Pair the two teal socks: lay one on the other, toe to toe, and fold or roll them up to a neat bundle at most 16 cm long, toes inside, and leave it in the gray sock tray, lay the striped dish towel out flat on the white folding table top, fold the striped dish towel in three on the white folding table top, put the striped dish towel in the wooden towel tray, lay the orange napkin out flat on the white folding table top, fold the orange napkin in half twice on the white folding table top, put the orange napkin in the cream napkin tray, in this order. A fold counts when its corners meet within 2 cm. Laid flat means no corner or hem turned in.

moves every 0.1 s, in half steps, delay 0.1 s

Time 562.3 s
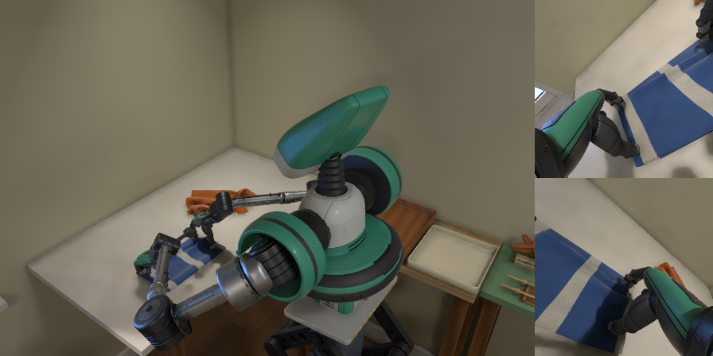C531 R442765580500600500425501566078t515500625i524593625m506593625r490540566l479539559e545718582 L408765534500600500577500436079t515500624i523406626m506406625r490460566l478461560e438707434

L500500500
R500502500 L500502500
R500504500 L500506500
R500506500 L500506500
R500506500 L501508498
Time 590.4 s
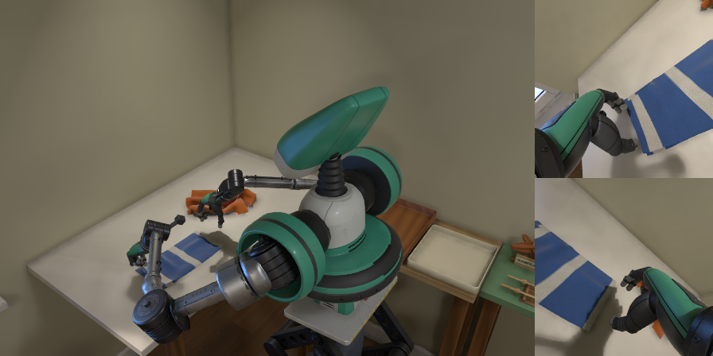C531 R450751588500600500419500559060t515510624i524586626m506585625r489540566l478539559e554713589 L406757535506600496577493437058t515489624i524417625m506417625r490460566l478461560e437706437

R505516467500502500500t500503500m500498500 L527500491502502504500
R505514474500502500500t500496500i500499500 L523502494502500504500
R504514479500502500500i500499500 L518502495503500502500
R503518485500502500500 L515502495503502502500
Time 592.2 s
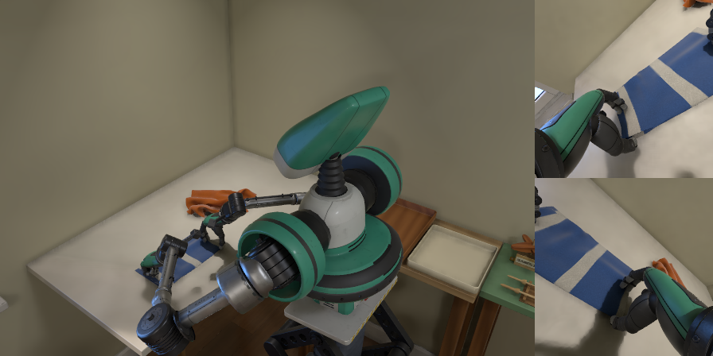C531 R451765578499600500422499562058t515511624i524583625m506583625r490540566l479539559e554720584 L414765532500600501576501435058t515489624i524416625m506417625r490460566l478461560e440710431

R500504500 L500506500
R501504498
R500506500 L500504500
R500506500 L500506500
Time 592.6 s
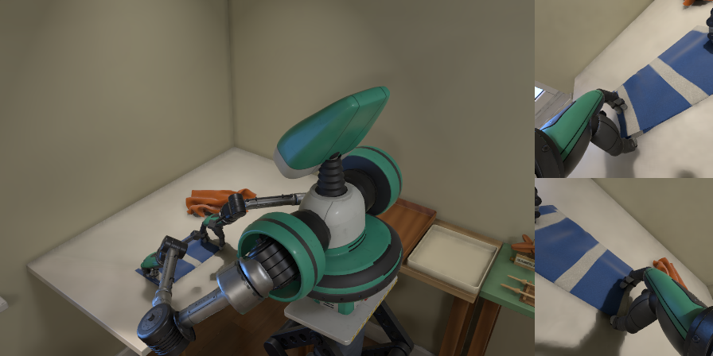C531 R451766578499600500422499563058t515511624i524583625m506583625r490540566l479539559e554720584 L414766532500600501576501435058t515489624i524416625m506417625r490460566l478461560e440710431

R500506500m500501500 L500506500
R501506498 L500506500
L500508500m500499501
R500506500
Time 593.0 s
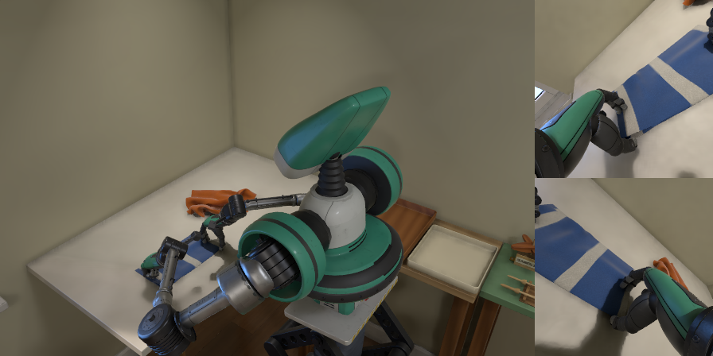C531 R451767578499600501422499563058t515510624i524583625m506583625r490540566l479539559e554720583 L414766532500600502576501435057t515489624i523417625m506417625r490460566l478461560e441711431

hold
Rm501501501 L501506498m500498501
hold
Ri500501500
Rt500503500i500497500m500498501 Lt500496500i500503500m500502501
Rt500505500i500495500m500496501 Lt500494500i500505500m500504500
Rt500505500m500495500 Lm500505500
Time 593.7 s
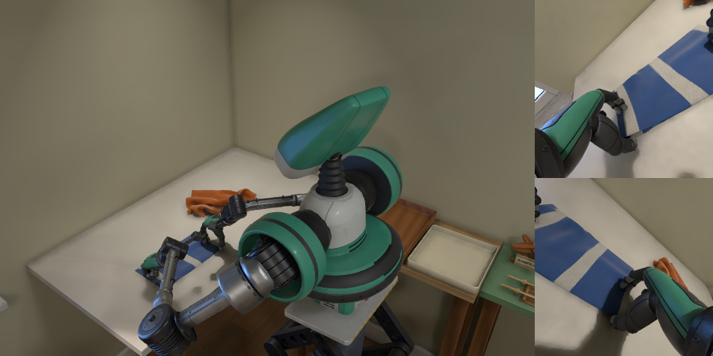C531 R451767578499600501422498563056t515512624i524582625m506583625r490540566l479539559e554720583 L414766532499600502576502435055t515488624i523418625m506417625r490460566l478461560e441711431

Rt500505500i500495500m500495500 Lt500495500i500505500
Rt500504500i500495500m500495500 Li500505500m500504500
Rt500504500i500495500m500496501 Lt500497500i500505500m500504500
Rt500504500i500495500m500496501 Lt500497501i500505500m500504501
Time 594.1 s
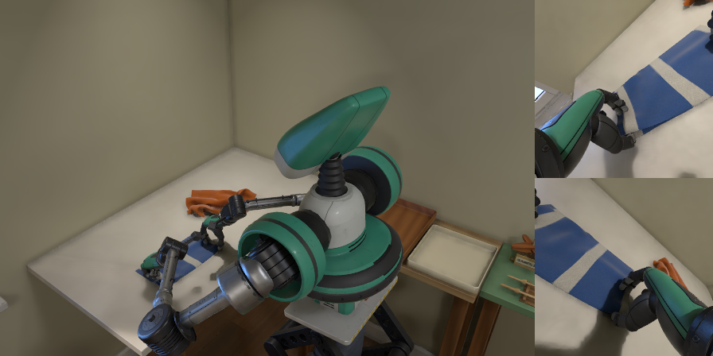C531 R451767578499600501422498563045t515517624i524577626m506578625r490540566l479539559e554720583 L414766532499600502576502435045t515482624i524422625m506422625r490460566l478461560e441711431

Rt500504500i500494500m500496500 Li500505500m500504501
Rt500504500i500494500m500495500 L501508498t500497500i500505500m500504500
Rt500504500i500494500m500495500 Lt500495500i500505500m500505500
Rt500504500i500494499m500496500 Lt500495500i500505500m500505500
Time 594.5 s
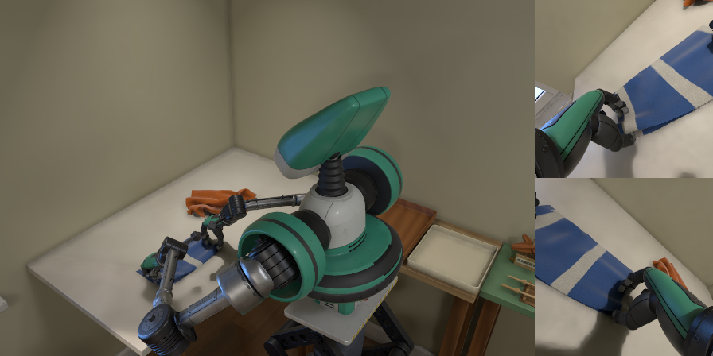C531 R451767578499600501422498563036t515521624i524572626m506574625r490540566l479539559e554720583 L414766532499600502576502435038t515479625i524427626m506426625r490460566l478461560e441711431

R503508499t500504500i499493499m500496500 Lt500496500i500505500
Rt499504500i499494500m500496501 Lt500495500i500506500m500504501
R503506499t499504500m500496501 Lt500495500i500506500m500504501
Rt500505500i500495500m500496500 L503506499t500495500i500506500m500505500
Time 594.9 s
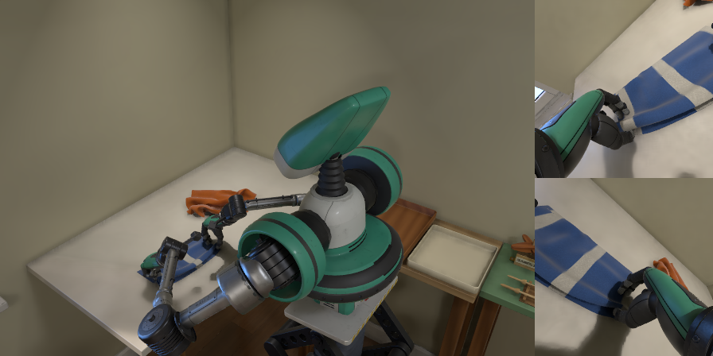C531 R451766578498600501422498562028t515525624i524566626m506569625r490540566l479539559e555720583 L414766532499600502576502435028t515474625i524431626m506431625r490460566l478461560e441711431

Rt500505500i500493500m500495500 Lt500495500i500507500m500505500
Rt500505500m500495500 L501508498t500495500i500507500m500505500
Rt500506500i500492499m500495500 Lt500495499i500507499m500505500
Rt500507500i500497499m500494500 Lt499495500i500508499m500505500
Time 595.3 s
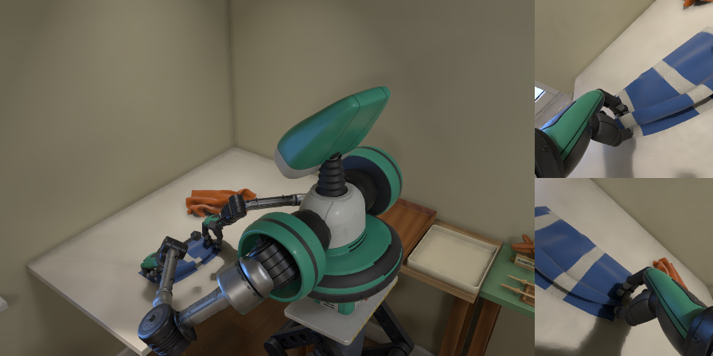C531 R451766578498600501422498563021t515528625i524563627m506565626r490540566l479539559e555720583 L414766532499600502576502435016t516468625i524438626m507437625r490460566l478461560e441711431

Rt500508500m500494500 Lt499495500i500507499m500505500
Rt500505498i499497499m500498499 Li500506500m500505500
R500508500t501512496i499492498m500494497r500500499l500500499 Lt500494500i499506500m500505500
R500506500t502516495i498489498m499492497r500500497l500500498 Lt500493499i499501499m500505500
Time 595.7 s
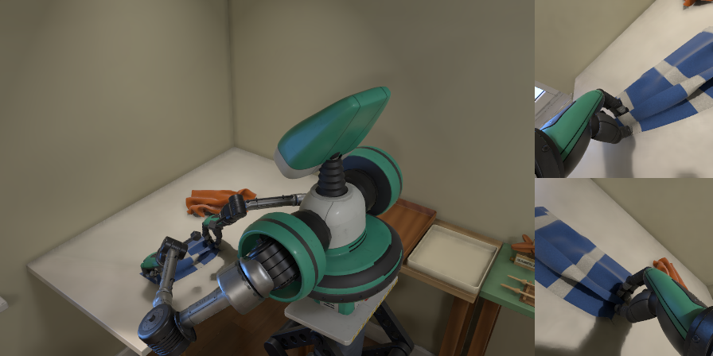C531 R451766578499600501422499562011t515534624i524557625m507562625r490540566l479539559e554720583 L414766532499600502576502435007t515465625i524444626m507443626r490460566l478461560e441711431

Rt502519494i498490497m499491497l500500497 Lm500506500
Rt501515495r500500497 Lt500497499m500506500
Rt501515495i499492497r500500497l501501497 L501508498t500489497i499507499m499504498r500500499l501500499
Ri499492497m500495498 Lt501482494i499510498m499506496r500500497l501500497
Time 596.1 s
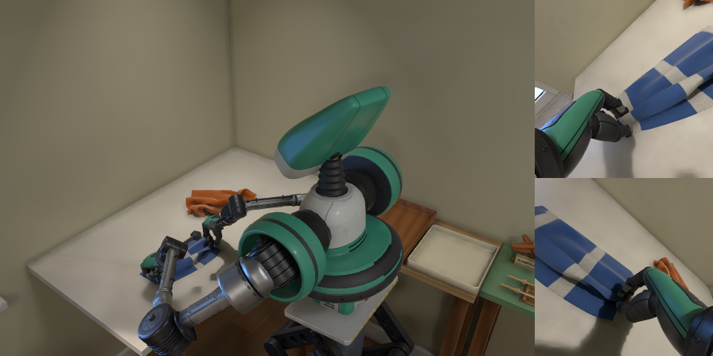C531 R451767578499600501422499562004t515538624i523554625m506558624r491540562l479539556e554720583 L414766532499600502576502435006t515465626i524444625m507445626r490460566l479461560e441711431

Rm500494498r500500497l501501498 Lt502476492i498512497m499508495
Rr499500497l500500498 Lr500500497l501500497
Rt502515494i498492497l500500498 L501508498r500500497l501500497
Rr500501498l500500498
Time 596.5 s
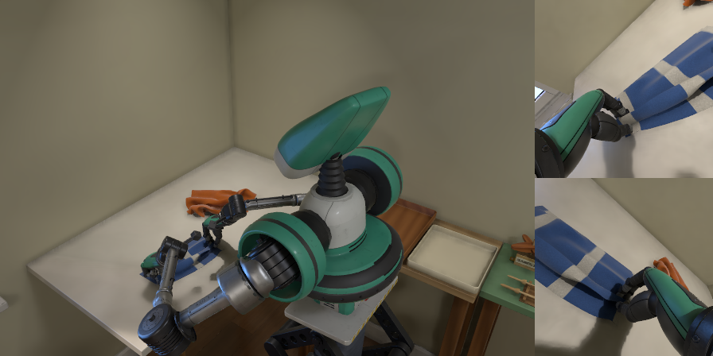C531 R451767578499600500422499562003t515538624i524554625m506558624r490540559l479540553e554720583 L414766532500600502576501435003t515464626i524446626m507445625r490460563l479461556e441711431

Rr500501498l500501498 Lm499509496r500500497l500500498
R500502500 L501506498r500500497l500500498
Rr500501499 Lt502477492l500500498
R501500503l500501499 L500504500r500499498l500499498
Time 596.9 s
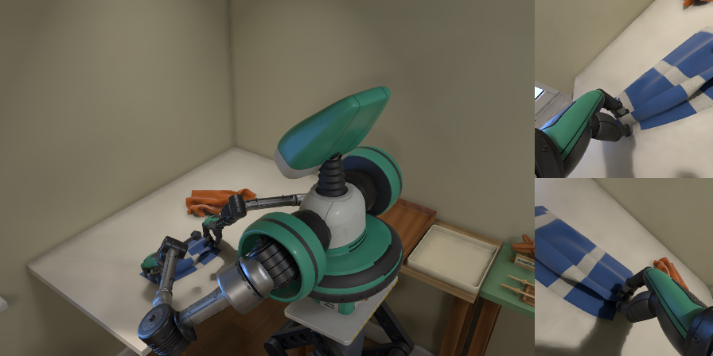C531 R451766577499600500422499562003t515538624i523554625m506558624r490541557l479541551e554720583 L414766532500600502576501435003t515464626i524446626m507445626r490460559l479461554e441711431

R501498503r500502499 Lr500499498
Li497511496
L501502498r500499499l500499499
R500500500r499501500
Lr499499499l500499499
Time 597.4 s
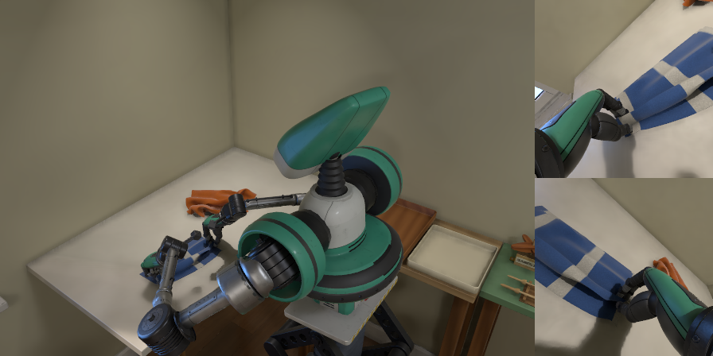C531 R451766578499600500422499563003t515538624i523553625m506558624r490543556l478542551e555720583 L414766532500600501576501435003t515464626i523446626m507444626r490458556l478459551e440711431

Lt502476491r499499499
hold
Lr500498499
hold
R500498500 L500500500
R499492502 L498496499
R499486502502500501500 L497488501
R499480502 L497482501501500503500
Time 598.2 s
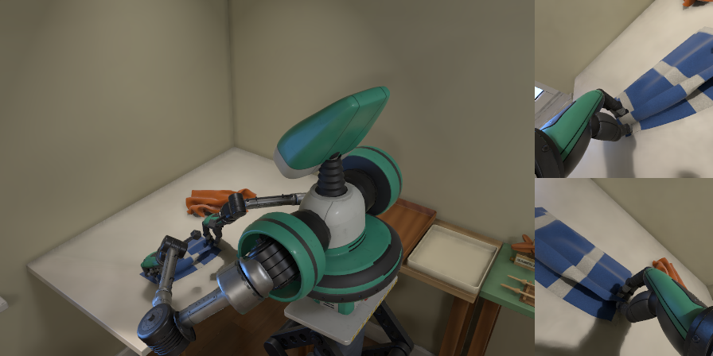C531 R451765578499600501422499562003t515538624i523553625m506558624r490543556l478542551e554720584 L414765532500600501576501435003t515463626i523446626m507444626r490457556l478459551e440710431

R499476502 L497476501
R497476501501500503500 L497476501501500503500
R497476501 L497476501
R498478503 L499478502502502501500
